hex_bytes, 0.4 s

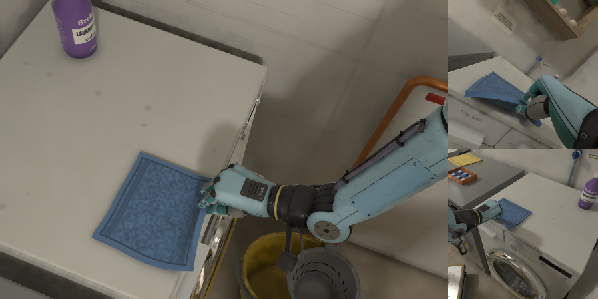R 50 845 390, -49 85 18, -80 -52 30, 0, tips 15 36 126, 17 52 126, 6 45 63, -10 43 56, -22 42 51. Camera 1754, 9 85 51, 100 -10 0

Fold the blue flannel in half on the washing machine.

8029647D1B917F97F5FFC800800800800800800800800800800800800800800800
